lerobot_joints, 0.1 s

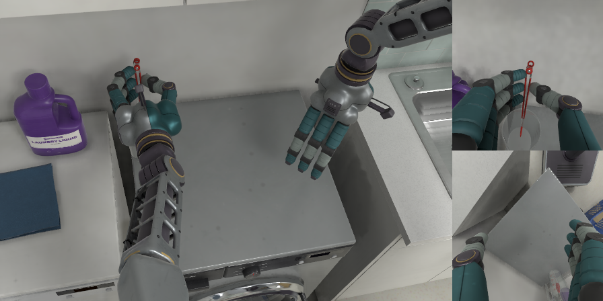R joints 14 20 -11 115 -23 39 -97, 541 -454 240, 0 0 -100, 0 100 0, 202, tips 0 -119 232, 37 116 235, 0 116 235, -37 116 235. L joints 7 78 35 75 -30 -21 62, 1010 -275 273, 72 -65 -24, -65 -75 11, 9, tips 0 18 231, 37 -16 233, 0 -19 234, -37 -23 233. Torso joints 228. Camera 447 317 1212, 24 -49 -84, -83 -55 9
{"right_j1.pos": 14.1, "right_j2.pos": 20.5, "right_j3.pos": -10.7, "right_j4.pos": 114.6, "right_j5.pos": -23.3, "right_j6.pos": 39.1, "right_j7.pos": -96.6, "right_grip.pos": 100, "right_thumb_x.pos": 0.0, "right_thumb_y.pos": -119.0, "right_thumb_z.pos": 232.1, "right_index_x.pos": 36.8, "right_index_y.pos": 116.3, "right_index_z.pos": 234.7, "right_middle_x.pos": 0.0, "right_middle_y.pos": 116.3, "right_middle_z.pos": 234.7, "right_ring_x.pos": -36.8, "right_ring_y.pos": 116.3, "right_ring_z.pos": 234.7, "left_j1.pos": 7.1, "left_j2.pos": 77.6, "left_j3.pos": 34.8, "left_j4.pos": 75.3, "left_j5.pos": -30.0, "left_j6.pos": -21.0, "left_j7.pos": 61.9, "left_grip.pos": 4, "left_thumb_x.pos": 0.0, "left_thumb_y.pos": 18.0, "left_thumb_z.pos": 230.8, "left_index_x.pos": 36.8, "left_index_y.pos": -15.9, "left_index_z.pos": 233.3, "left_middle_x.pos": 0.0, "left_middle_y.pos": -19.3, "left_middle_z.pos": 233.7, "left_ring_x.pos": -36.8, "left_ring_y.pos": -23.3, "left_ring_z.pos": 233.3, "t1.pos": 228.4}

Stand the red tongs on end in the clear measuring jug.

{"right_j1.pos": 14.1, "right_j2.pos": 20.5, "right_j3.pos": -10.7, "right_j4.pos": 114.5, "right_j5.pos": -23.2, "right_j6.pos": 39.2, "right_j7.pos": -96.7, "right_grip.pos": 100, "right_thumb_x.pos": 0.0, "right_thumb_y.pos": -119.0, "right_thumb_z.pos": 232.1, "right_index_x.pos": 36.8, "right_index_y.pos": 116.3, "right_index_z.pos": 234.7, "right_middle_x.pos": 0.0, "right_middle_y.pos": 116.3, "right_middle_z.pos": 234.7, "right_ring_x.pos": -36.8, "right_ring_y.pos": 116.3, "right_ring_z.pos": 234.7, "left_j1.pos": 7.7, "left_j2.pos": 79.3, "left_j3.pos": 35.2, "left_j4.pos": 74.4, "left_j5.pos": -31.3, "left_j6.pos": -21.2, "left_j7.pos": 61.7, "left_grip.pos": 0, "left_thumb_x.pos": 0.0, "left_thumb_y.pos": 5.5, "left_thumb_z.pos": 226.2, "left_index_x.pos": 36.9, "left_index_y.pos": -8.6, "left_index_z.pos": 230.5, "left_middle_x.pos": 0.0, "left_middle_y.pos": -9.3, "left_middle_z.pos": 229.7, "left_ring_x.pos": -36.9, "left_ring_y.pos": -17.1, "left_ring_z.pos": 231.7, "t1.pos": 228.5}
